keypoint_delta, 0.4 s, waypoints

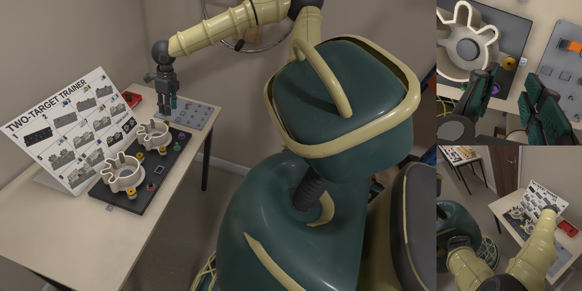R -157 586 796, 0 100 1, 31 -1 95, 40. Base. Camera 737, 7 70 71, 100 -9 0

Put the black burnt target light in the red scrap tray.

R501499348501500498501501498 B500500500
